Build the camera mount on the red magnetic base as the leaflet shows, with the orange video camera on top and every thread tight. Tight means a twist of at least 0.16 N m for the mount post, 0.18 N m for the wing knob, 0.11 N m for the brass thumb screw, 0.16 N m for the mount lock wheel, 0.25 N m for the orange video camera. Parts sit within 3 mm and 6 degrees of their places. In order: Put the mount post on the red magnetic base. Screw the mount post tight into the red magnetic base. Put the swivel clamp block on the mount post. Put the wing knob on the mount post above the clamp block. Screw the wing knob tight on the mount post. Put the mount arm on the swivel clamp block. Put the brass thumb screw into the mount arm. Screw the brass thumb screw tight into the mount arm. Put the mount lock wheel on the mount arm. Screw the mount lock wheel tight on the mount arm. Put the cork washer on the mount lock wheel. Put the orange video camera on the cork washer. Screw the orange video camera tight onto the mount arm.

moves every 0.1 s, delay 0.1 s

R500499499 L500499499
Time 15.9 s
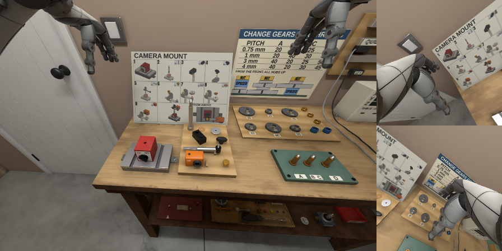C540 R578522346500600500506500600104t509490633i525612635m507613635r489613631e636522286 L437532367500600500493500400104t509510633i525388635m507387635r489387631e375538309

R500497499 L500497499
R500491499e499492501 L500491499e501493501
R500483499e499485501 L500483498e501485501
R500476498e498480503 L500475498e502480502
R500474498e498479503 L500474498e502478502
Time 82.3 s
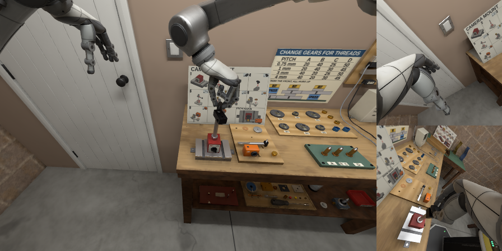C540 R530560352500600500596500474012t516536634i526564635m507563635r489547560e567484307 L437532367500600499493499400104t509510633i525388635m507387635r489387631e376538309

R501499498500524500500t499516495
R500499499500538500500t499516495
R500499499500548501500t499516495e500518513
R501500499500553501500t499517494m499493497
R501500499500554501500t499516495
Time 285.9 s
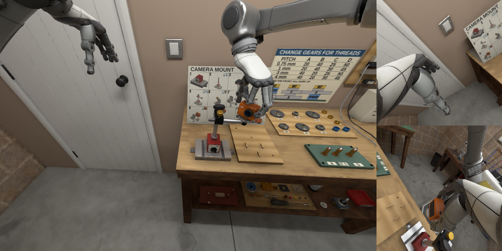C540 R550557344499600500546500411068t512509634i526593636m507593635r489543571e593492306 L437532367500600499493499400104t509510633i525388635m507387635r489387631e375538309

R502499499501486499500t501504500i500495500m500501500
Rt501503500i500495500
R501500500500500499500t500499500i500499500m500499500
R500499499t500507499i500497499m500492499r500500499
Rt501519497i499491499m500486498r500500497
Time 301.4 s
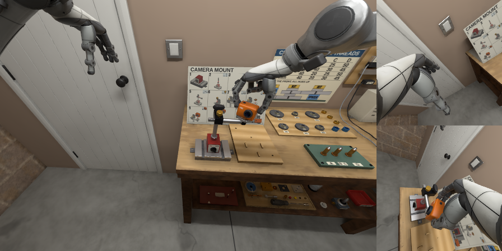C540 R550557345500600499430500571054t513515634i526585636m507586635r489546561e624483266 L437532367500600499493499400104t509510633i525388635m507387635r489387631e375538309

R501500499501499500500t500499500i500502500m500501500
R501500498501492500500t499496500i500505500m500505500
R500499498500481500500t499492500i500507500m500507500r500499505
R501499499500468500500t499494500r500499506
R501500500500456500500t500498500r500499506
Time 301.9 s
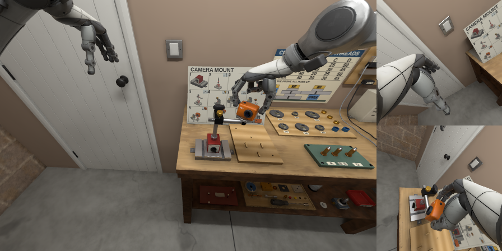C540 R549557345500600500423500564064t512510634i526590635m507591635r490545563e627486268 L437532367500600499493499400104t509510633i525388635m507387635r489387631e375538309

R501500500499449500500i500501500r500499505
R500500500499447500500e488520540
R500500499499446501500r500499502
R499499498499446501500
R499499499499446500500r500500501
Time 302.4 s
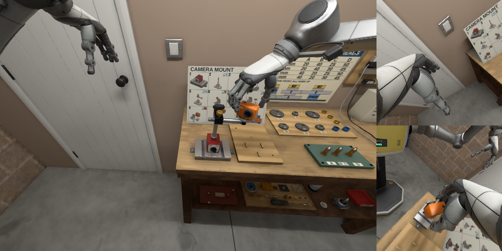C540 R550557344500600500402500480069t512508634i526593635m507594635r490544570e625499285 L437532367500600499493499400104t509510633i525388635m507387635r489387631e375538309

R499500499500446499500e462506542
R499500499500446499500
R499499499499446499500
R499499499499446498500e461501527
R499499499500447498500e461493519
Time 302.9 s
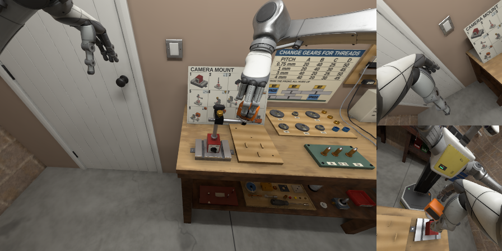C540 R550557344499600500464500407069t512508634i526593635m507594635r490544571e609503304 L437532367500600499493499400104t509510633i525388635m507387635r489387631e375538309

R499499499500447498500e459478508
R500499499500446498500e457464497
R500498498500450499500t500503500i500496500m500497500e463462491
R500498498500460499500t501506500i500493500m500493500e472470489
R502499499501473499500t501509500i500495500m500490500
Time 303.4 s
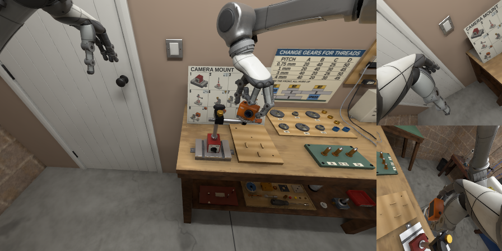C540 R550557344499600499556500417068t512509634i526592635m507593635r490544571e591491306 L437532367500600499493499400104t509510633i525388635m507387635r489387631e375538309

R502499499501487499500t501504500i500495500m500495500
Rt501503500i500495500m500502500
Rt500504500i500498500m500498500
Rt501516497i499493499m500491498r500500498
R501499498500510500500t502527494i499487498m499485497r500500497
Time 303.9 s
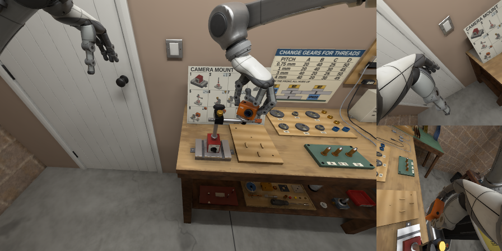C540 R550557344500600500575500434054t513516634i526586636m507588635r490544571e587486303 L437532367500600499493499400104t509510633i525388635m507387635r489387631e375538309

R501499499500528500500t502528494i499485498m499485497e500506505
R502500499500544500500t502526495i499485498m499485497r500500497
R502500499500553500500t501522496i499487498m500487497r500500497
R502500499500557501500t501518497i499490499m500489498r499500497e521507497
R502500499501558501500t500514498i499493499m500492499r499500497e531508492
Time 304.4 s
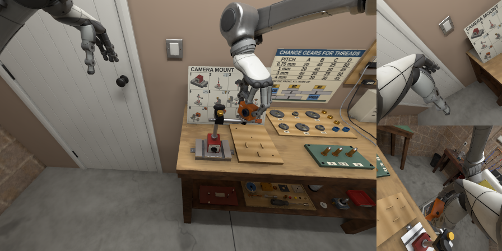C540 R550557344501600500527500404050t513518634i526584635m507585635r490544567e591489304 L437532367500600499493499400104t509510633i525388635m507387635r489387631e375538309

R502500498501558500500t500511498i499494499m499493499r500501497e542514488
R502500498500558501500t500509499i499495500m499494500r500501497e547516482
R502500499500559502500t500509499m499495499r500501497e549514475
R502500499501559501500t500510499r500501498
R502500498501558501500t500510499m500495499e542505463
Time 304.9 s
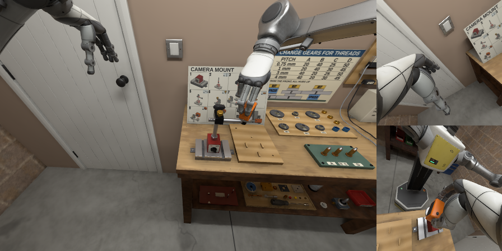C540 R549557344501600500429500430052t513516634i525584636m507585635r489545562e611493295 L437532367500600499493499400104t509510633i525388635m507387635r489387631e375538309

R501499497501558501500t500510499r500501499
R501500498501559501500t500511498i500495499r500501499e531502461
R501500498501559500500t500511498e523498464
R500499498502555501500t500506500i500498500m500497500
R499499498502550501500t500500501i500500501m500499500r500499501
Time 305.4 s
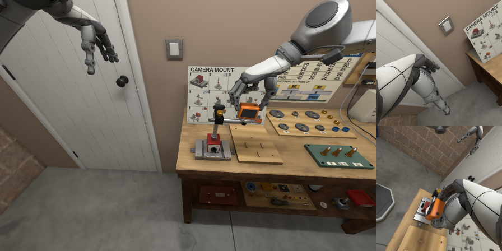C540 R550558344501600499405501530052t513517634i526584635m507585635r489546560e628493275 L437532367500600499493499400104t509510633i525388635m507387635r489387631e375538309

R499499498501536500500t500499500i500501500m500501500
R499499499501517499500
Rt500500499i500502500m500501500
R501500499501499500500t500499500m500501500
R501499498500492500500t499496500i499505500m500505500
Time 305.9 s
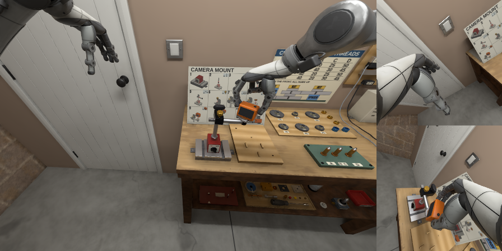C540 R550558345500600500433500574056t513514634i526585635m507586635r489545561e624482266 L437532367500600499493499400104t509510633i525388635m507387635r489387631e375538309

R501499498500481500500t499493500i500508500m500508500r500499505
R501500499500468500500t499495500m500506500r500498507
R501500500500456500500i500503500r500498507
R501500500500449500500r500499505
R500500500499446501500r500500503e488521541
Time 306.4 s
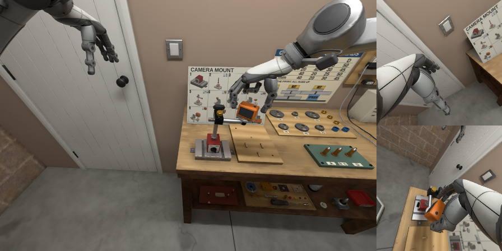C540 R550558345501600500407501537070t512508634i526594636m507594635r489543568e629494273 L437532367500600499493500400104t509510633i525388635m507387635r489387631e375538309

R499499499499446501500t500501500
R499499498499446500500r500500501
R499499499499446500500
R499500499499445499500e462507542
R499500499500445499500
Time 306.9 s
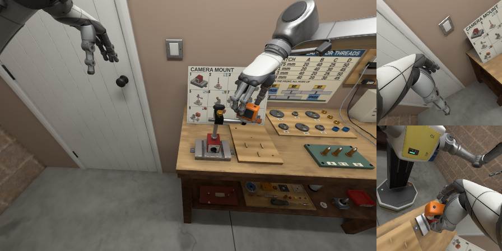C540 R549557344499600501418500443069t512508634i525593636m507594635r489543571e620502294 L437532367500600499493499400104t509510633i525388635m507387635r489387631e375538309

R499500499500446499500
R500500499500446498500e461501527
R500499499500446498500e460493520
R499498499500445498500e458477509
R499499499500446498500e456463497
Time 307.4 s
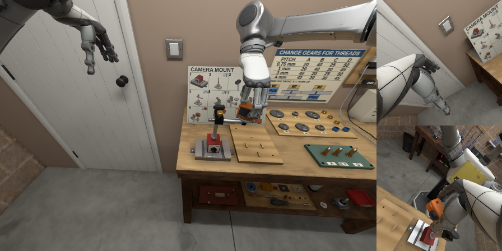C540 R550558344499600501505501400069t512508634i525593636m507594635r489543571e602502307 L437532367500600499493499400104t509510633i525388635m507387635r489387631e375538309

R499498498500451498500t500503500i500498500m500497500e462463491
R500498498500459498500t501506500i500494500m500493500e472470489
R502498499500472499500t501509500i500491500m500490500
R502499499501487499500t501504500i500496500m500495500
Rt501503500i500496500m500501500
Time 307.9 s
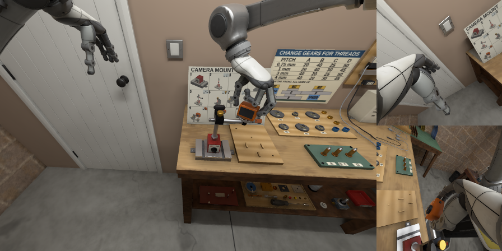C540 R550558344500600499575500434058t513514634i525588636m507588635r489543571e588487304 L437532367500600499493499400104t509510633i525388635m507387635r489387631e376538309

Rt500503500m500498500
Rt501515498i500491499m500491498r500501498
R501499499500507500500t502527495i499486498m499485497r500500497e497501502
R501499499500519500500t502530493i499484497m499484496r500500497
R502499499500533500500t502531492i498482497m499483496r500500497
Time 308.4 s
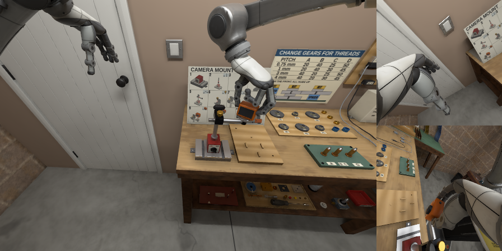C540 R550558344500600500574500433051t513518634i526585636m507586635r489544569e587486304 L437532367500600499493499400104t509510633i525388635m507387635r489387631e375538309

R502500499500544501500t502531492r500500497e509510504
R502500499500550501500t502531492r500500497
R502499499500552500500t502530493i499483497r500501497
R502499499500553500500t502528493i499484497m500485496r500501497
R502499498501553501500t502526494i499485498m500486497r500501497e539513489
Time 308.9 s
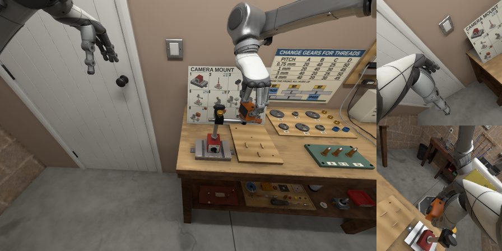C540 R549557344501600500505500400050t513518634i525584635m507585635r489544564e593489303 L437532367500600499493499400104t509510633i525388635m507387635r489387631e375538309

R502499498501553501500t501524495i499487498m499487497e545515484
R503500498501553501500t501522495i499488498m499488497r500501498e546514478
R502499498501548501500t501521496m499489498
R501499498501540502500t501520496i498489498r500502499
R501499499501532501500t501521496
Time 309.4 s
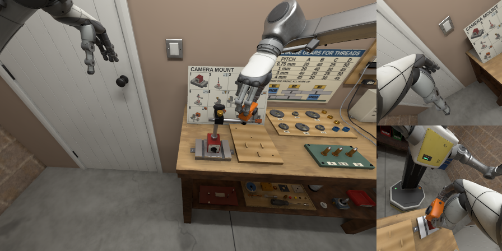C540 R549557344501600500422501438050t513518634i526584635m507585635r489545561e613493293 L437532367500600499493499400104t509510633i525388635m507387635r489387631e375538309

R502499499501526501500t501522496e519506485
R501500500501522501500t502524495i499488498m499488497
R501500500501521500500t502525495m499487497
R501499499501521500500t502525495
R501499499501521500500t502525495e511500487
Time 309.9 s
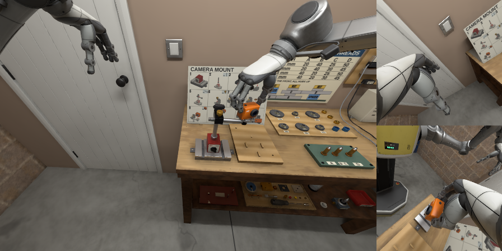C540 R549557344500600500402500481050t513517634i526583635m508585635r489547560e622494284 L437532367500600499493499400104t509510633i525388635m507387635r489387631e375538309

R501499499501519500500t502525495
R501500499500513500500t502524495e507504494
R500499499500509500500t502524495
R500499500500508500500t502524495
R500499500501508499500t502524495
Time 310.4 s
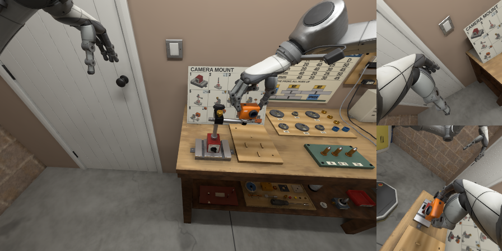C540 R549557344499600499400499508050t513517634i527583635m508585635r489547560e627495278 L437532367500600499493499400104t509510633i525388635m507387635r489387631e375538309

R500500499501508499500t502524495
R500499499500506500500t502524495m499488498
R500499499500504500500t502524496
Rt503525495
Rt503524495
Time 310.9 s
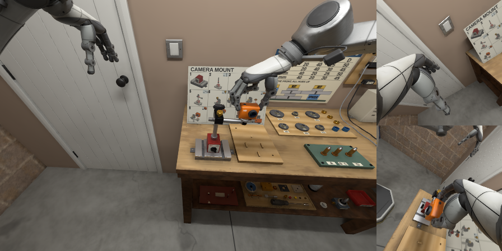C540 R549557344500600500402500518050t513517634i527583635m508585635r489547560e627494276 L437532367500600499493499400104t509510633i525388635m507387635r489387631e375538309

Rt503524495
R500500499500500500500t503524495
R500500500500499500500t503525495
R500499501500498499500t503525495
R500499502500498499500
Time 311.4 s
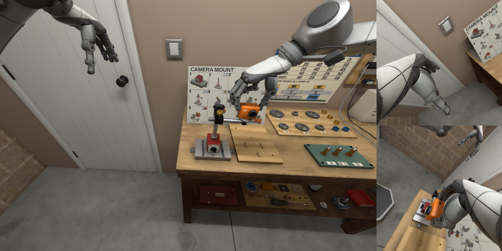C540 R549557345499600500401499516050t513517634i527583635m508584635r489547560e628494276 L437532367500600499493499400104t509510633i525388635m507387635r489387631e375538309

R500500501500498500500
hold
hold
R500500500
hold
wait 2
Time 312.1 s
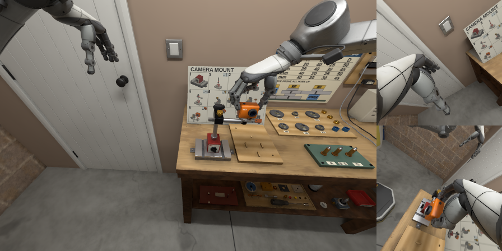C540 R549557345499600500401500513050t513517634i526583635m508584635r489547560e627494278 L437532367500600499493499400104t509510633i525388635m507387635r489387631e375538309

R500500499500499499500t502512499i499495500m499494499
Rt500499500i500499500m500499500
R500500500500499500500i500501500m500501500
R500500499500499500500
R501500499501498500500t500501500i500501500m500501500
R501498499t500499500i500501500m500501500
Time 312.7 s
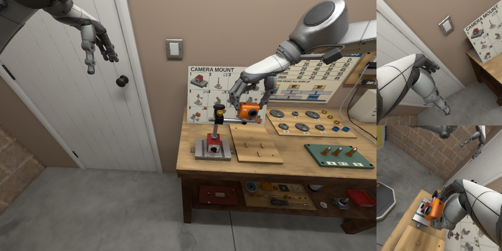C540 R549557345500600500401500512054t513514634i526584635m508586636r489547560e627494278 L437532367500600499493499400104t509510633i525388635m507387635r489387631e375538309

R500495499t499496500i500505500m500505500
R500490498t499493500i499510500m500508500r500498505
R500484498i499508500m499507500
R501478498m499503500r500499506
R503472495t500499500r500499506
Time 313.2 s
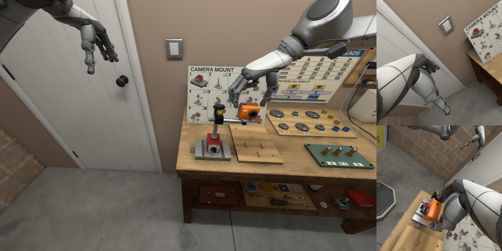C540 R549554345500600500401500510068t512509634i526593635m508593636r489545564e627493277 L437532367500600499493499400104t509510633i525388635m507387635r489387631e375538309

R507468491
R514468485r500499504
R520469481t500501500
R522472479
R522477480
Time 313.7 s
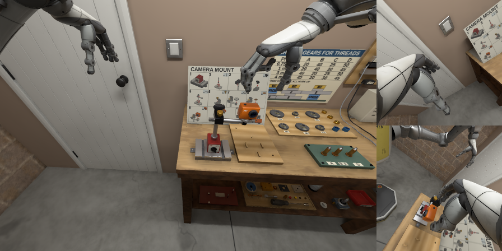C540 R555538340500600501401500510070t512508634i525594635m507594636r489544571e629491269 L437532367500600499493499400104t509510633i525388635m507387635r489387631e375538309

R518483483
R513488487
R507494492
R503497495
hold
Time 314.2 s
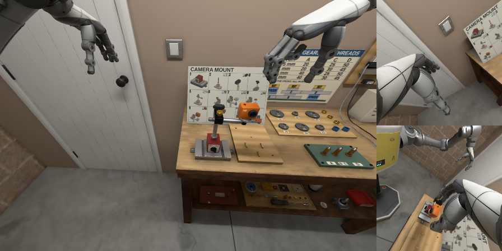C540 R563530332500600501401499510069t512508634i525594635m507594636r489544571e634492261 L437532367500600499493499400104t509510633i525388635m507387635r489387631e375538309

hold
hold
R498501500
R495504502500499500500
R490507506500498500500
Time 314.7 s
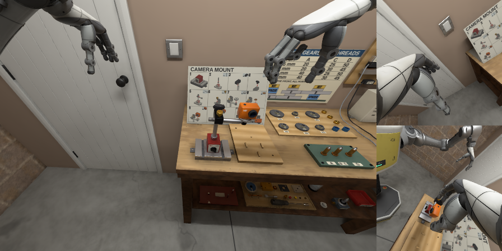C540 R563530332500600500401500510069t512508634i525594635m507594636r489544571e634492261 L437532367500600499493499400104t509510633i525388635m507387635r489387631e375538309

R487509510
R484513513500499500500e488494518
R481517514500499500500
R480521515500499500500
R482526515500499500500
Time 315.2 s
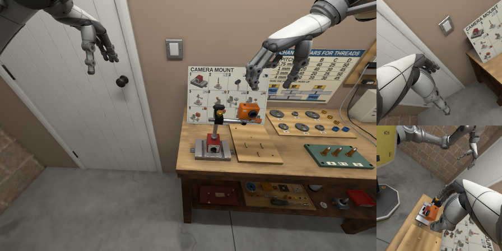C540 R555538339500600500400500507069t512508634i525594635m507594636r489544571e629490269 L437532367500600499493499400104t509510633i525388635m507387635r489387631e375538309

R487528512
R491527508
R496524503
R499522500
R500517498
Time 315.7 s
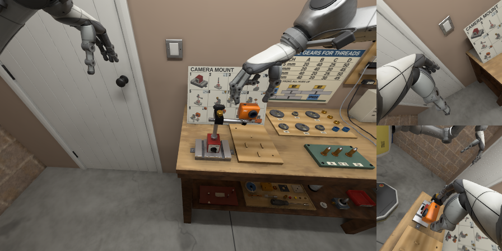C540 R549552344500600499400501506069t512508634i525594635m507594636r489544571e626493277 L437532367500600499493499400104t509510633i525388635m507387635r489387631e375538309

R500512498i500498500m500498500
R500507499t501504500i500494500m500495500
R500504499t501507500m500495500
Rt502509500i500495500m500495500
R501500499t501504500i500495500m500495500
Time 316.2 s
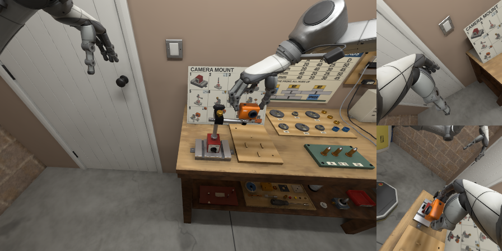C540 R549557344500600500400500507059t512513634i525588635m507589636r489544571e627495279 L437532367500600499493499400104t509510633i525388635m507387635r489387631e375538309

Rt500499500i500499500m500499500
Rt500506499i500497500m500497499r500500499
Rt501519497i499492499m500492498r500500497
Rt502531493i499485498m499485496
Rt502529494r500500497
Rt502526495i499486498m499486497r500500497
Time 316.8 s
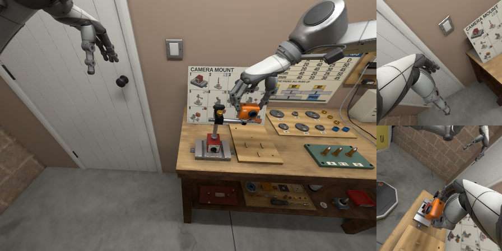C540 R550557344500600500400500507051t513518634i525584635m507585635r489544569e627496279 L437532367500600499493499400104t509510633i525388635m507387635r489387631e375538309

Rt501521497i499488499m500488498r500500497
R499499499t501517497i499491499m500491498r500500497
R498499500t500514498i500493499m500493498r500501497
R497499500t500511499i500495500m500495499r500501497
Rt500509499i500497499m500496499r500501497
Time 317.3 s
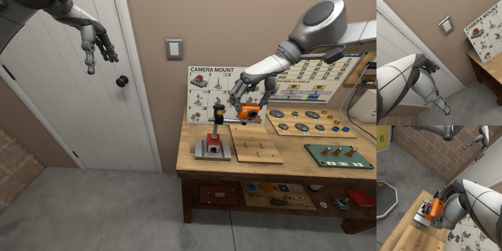C540 R549557345500600500400500507051t513516634i525583635m507584635r489544564e627495279 L437532367500600499493499400104t509510633i525388635m507387635r489387631e375538309

R497499499t500509499i500498500m500497500
R497499500t500510499r500501498
Rt501513499i499497500m500496500
Rt501515498i499496499m500496499r500501499
R500500498t501513499
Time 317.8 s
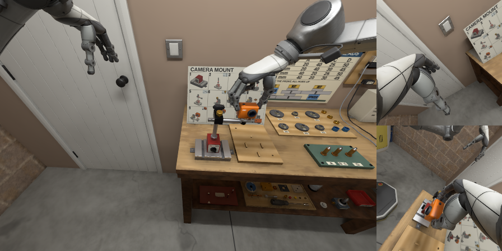C540 R548557345500600500400500507052t513515634i526583635m507583636r489546561e626495280 L437532367500600499493499400104t509510633i525388635m507387635r489387631e375538309

Rt501513499i500497500
R501499498t501512499
R501499498t501513499i500496500
Rt501513498
Rt500512499
Rt500511499
Rt500510499
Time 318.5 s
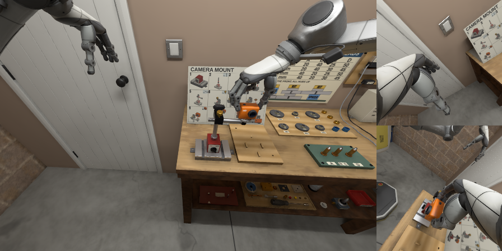C540 R549557345500600500400500507052t513516634i526584635m507584635r489546560e627495279 L437532367500600499493499400104t509510633i525388635m507387635r489387631e375538309

Rt500508499i500497499m499497499
Rt500503500i500499500m500499500
R500499499501499500500t500499500i500501500m500501500
hold
R500499499500498500500i500501500m500501500
Rt500499500i500501500m500501500
R500499499500498500500t500497500i500503500m500503500
R500496498t499494500i500507500m500506500r500499503
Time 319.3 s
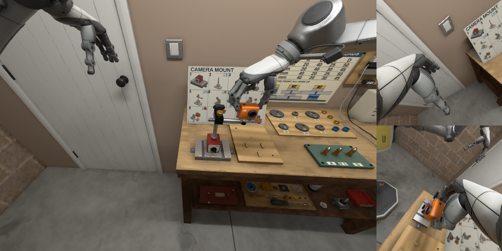C540 R549557345500600500400500504055t513514634i526585635m507586635r489546560e627496279 L437532367500600499493499400104t509510633i525388635m507387635r489387631e375538309

R500491498500500500500t499494500i500508500m500507500r500498506
R500484499t499497500i500505500r500497507e496493499
R501478499r500499506e495491498
R504473495r500500505e497492494
R508469491r500500503
